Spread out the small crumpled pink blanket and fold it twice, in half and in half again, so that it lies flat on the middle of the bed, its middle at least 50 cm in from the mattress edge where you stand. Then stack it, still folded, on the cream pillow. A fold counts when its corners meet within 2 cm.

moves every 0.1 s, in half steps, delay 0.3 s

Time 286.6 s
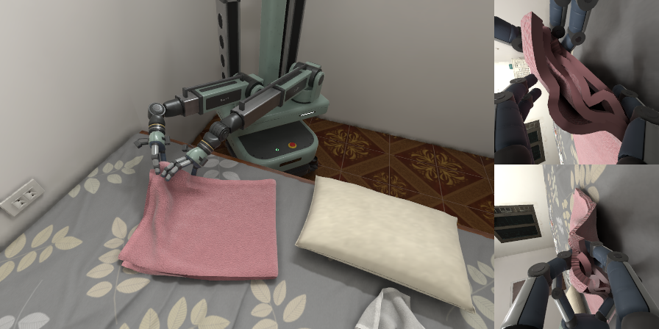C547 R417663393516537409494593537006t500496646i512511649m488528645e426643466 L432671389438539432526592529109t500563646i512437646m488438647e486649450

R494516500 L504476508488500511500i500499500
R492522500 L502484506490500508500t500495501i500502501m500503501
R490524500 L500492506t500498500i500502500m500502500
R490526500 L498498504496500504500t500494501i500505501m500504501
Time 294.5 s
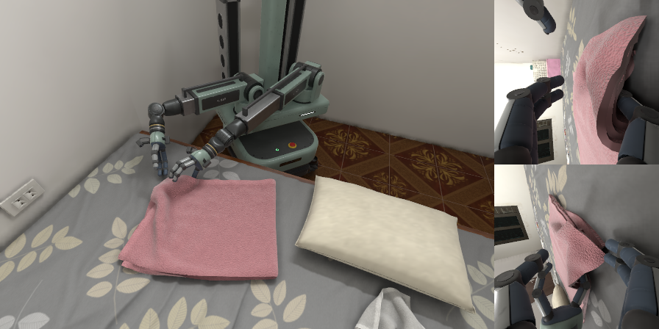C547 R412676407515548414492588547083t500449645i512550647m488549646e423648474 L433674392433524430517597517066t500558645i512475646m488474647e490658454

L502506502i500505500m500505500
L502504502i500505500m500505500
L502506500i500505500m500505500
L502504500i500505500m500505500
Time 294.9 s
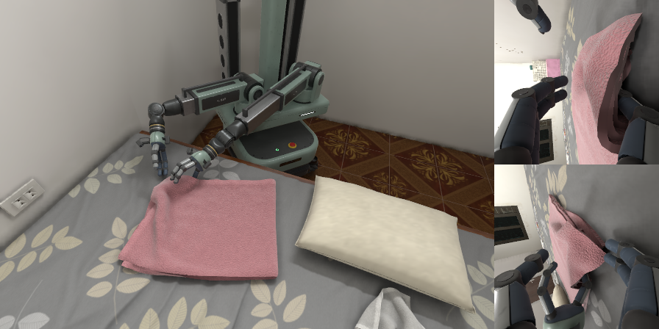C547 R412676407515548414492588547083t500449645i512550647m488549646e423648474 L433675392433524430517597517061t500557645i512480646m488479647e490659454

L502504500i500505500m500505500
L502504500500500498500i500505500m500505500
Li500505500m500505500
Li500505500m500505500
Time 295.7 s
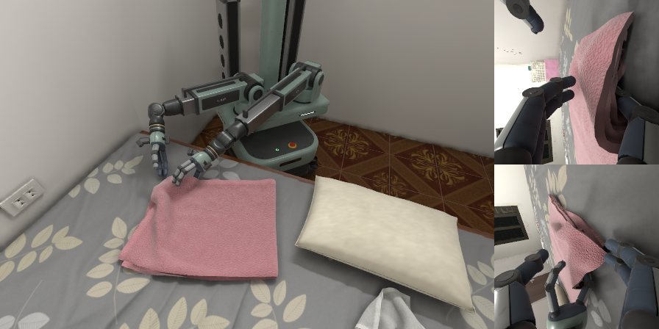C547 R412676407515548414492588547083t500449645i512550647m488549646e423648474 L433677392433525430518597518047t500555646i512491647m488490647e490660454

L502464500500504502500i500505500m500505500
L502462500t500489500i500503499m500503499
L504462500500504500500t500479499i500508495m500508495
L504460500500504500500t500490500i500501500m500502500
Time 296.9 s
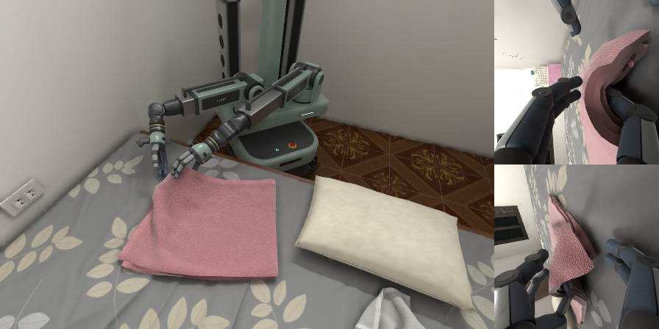C547 R412676407515548414492588547083t500449645i512550647m488549646e423648474 L434664392429526434519597517023t500540645i512500647m488500647e492649452

Lt500495500
Lt500495500
Lt500495500
Lt500495500
Lt500494500
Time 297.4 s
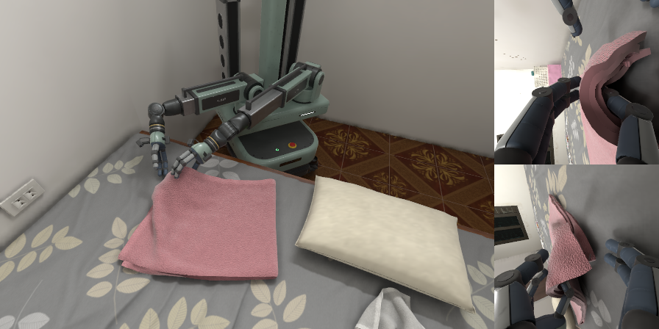C547 R412676407515548414492588547083t500449645i512550647m488549646e423648474 L433664392429526435519597517017t500534646i512500647m488500647e492649452

Lt500494500
Lt500494500
Lt500493499
Lt500493499
Lt500492499
Lt500489496i500507496m500507496
Lt500478492i500515492m500515492
Lt500469486i500522487m500522487
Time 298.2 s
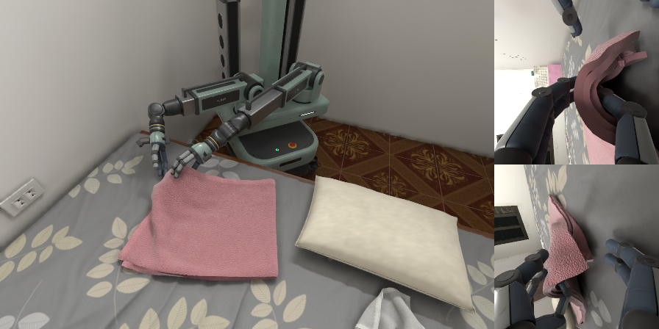C547 R412676407515548414492588547083t500449645i512550647m488549646e423648474 L433664392429526435519597517012t500528646i512499647m488499647e492649452

Lm500520488
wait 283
R488498507497488516500t500501500i500499500m500499500
R479496511494474532500t500505500i500497500m500496500
R469494516492466542500t500504500i500496500
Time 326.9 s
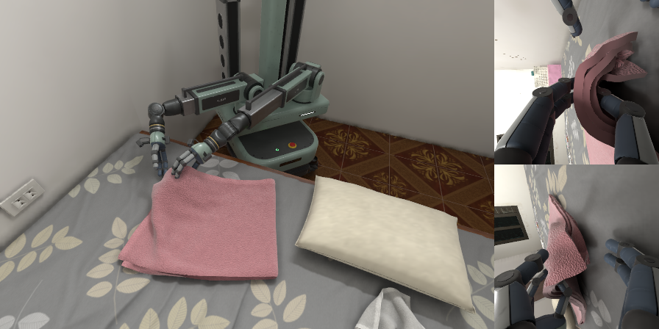C547 R412676407515548414492588547083t500449645i512550647m488549646e423648474 L433664392429526435519597517005t500524645i512501646m488502645e492649452

R469490518490462547500i500498500m500497500
R469488518490462547500t500502500i500496500m500496500
R473486517488460549500t500502500i500495500m500495500
R485490513485458557500t500502500
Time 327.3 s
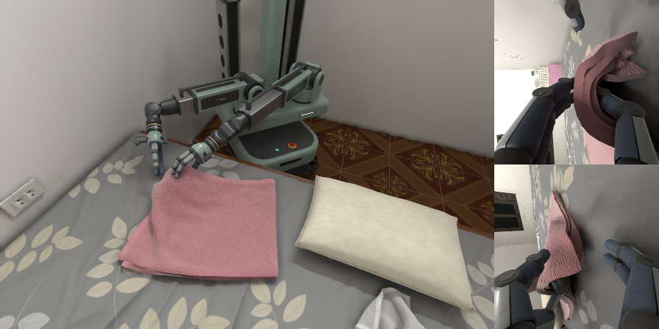C547 R408676409519548414470586542077t500453645i512547647m488546646e417647475 L433664392429526435519597517005t500524645i512501646m488502645e492649452

R496494510481454565500t500503500i500495500m500496500
R508496506477450573500t500504500m500497500
R514496505476448575500t500502500i500498500
R520496505476448575500t500506500i500496500m500495500
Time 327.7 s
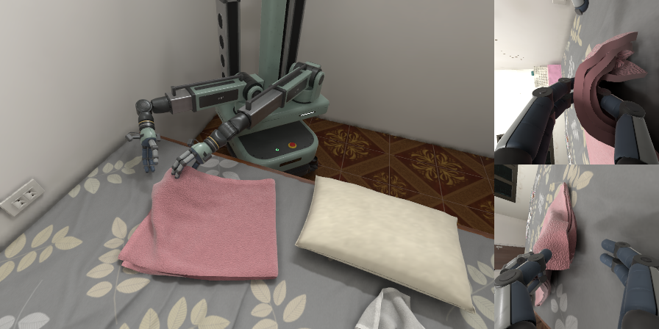C547 R404674412524548416441576527071t500454645i512543647m488543646e411646476 L433664392429526435519597517005t500524645i512501646m488502645e492649452

R524496507476448575500t500501500i500499500m500499500
R528500501475452573500t500505500i500496500m500497500
R532502494475458571500i500498500
R536506492475462571500i500497500m500497500
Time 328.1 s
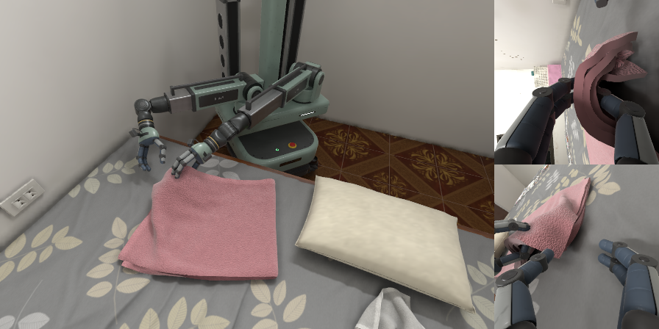C547 R407674413529548417409540492063t500459645i512539647m488539646e411646476 L433664392429526435519597517005t500524645i512501646m488502645e492649452

R538508492475462569500t500501500i500499500m500499500
R540510494475462569500t500504500i500497500m500497500
R542510492477464569500t500501500i500499500m500499500
R541510486479468567500
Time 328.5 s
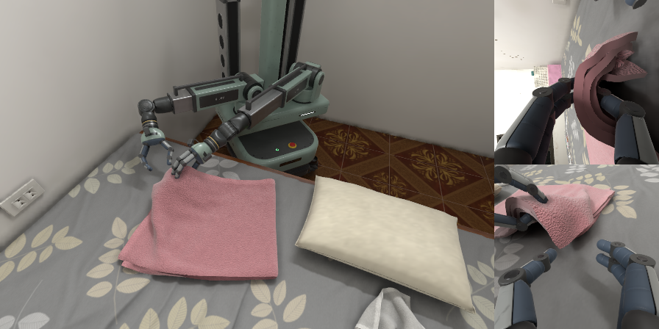C547 R411675413529549418405501467058t500462645i512537647m488537646e415646476 L433664392429526435519597517005t500524645i512501646m488502645e492649452

R537510480483474559500t500499500m500501500
R527506483488484541500t500499500
hold
hold
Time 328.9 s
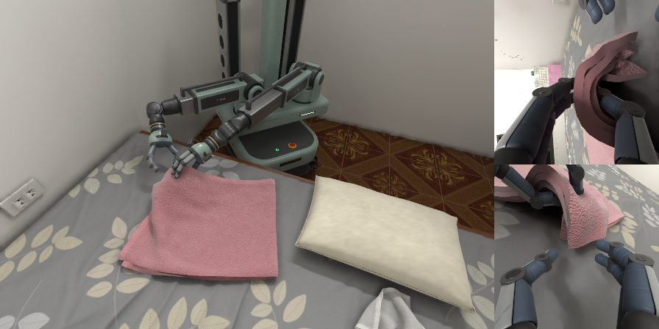C547 R418677411527549417423459451054t500464646i512536647m488535646e422648476 L433664392429526435519597517005t500524645i512501646m488502645e492649452

R502498498
hold
hold
hold
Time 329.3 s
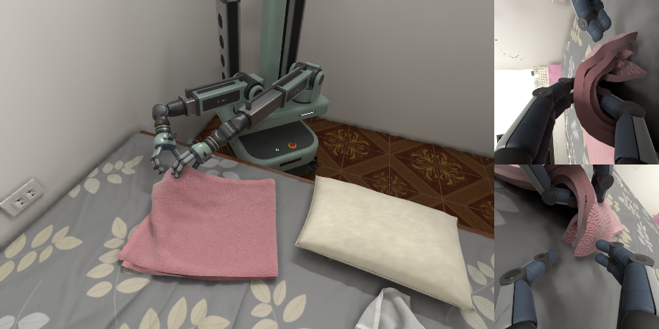C547 R421678409524549416435444449055t500463645i512536647m488536646e427649475 L433664392429526435519597517005t500524645i512501646m488502645e492649452

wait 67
R499498484
R498498468
R500500454500502500500
R500500452
R498498454
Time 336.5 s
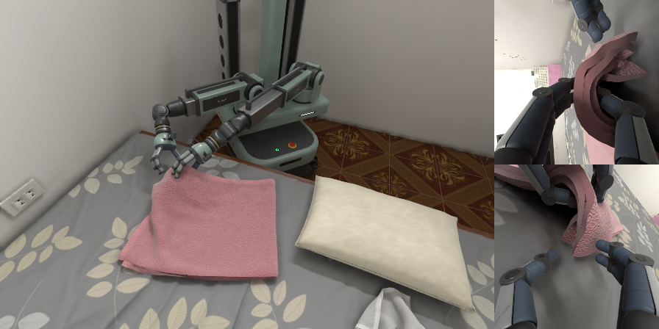C547 R421678408524549416435444449056t500463645i512536647m488536646e427649474 L433664392429526435519597517005t500524645i512501646m488502645e492649452

R494496460
R493492472496496506500
R489488484495492514500
R488486493491488518500
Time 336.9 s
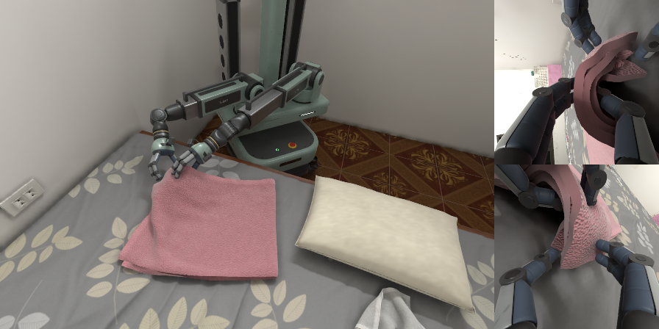C547 R420678399523549416434444449056t500463645i512536647m488536646e425649466 L433664392429526435519597517005t500524645i512501646m488502645e492649452

R486484497491486520500
R486480499489484525500
R486474499487482529500
R488470501485480531500
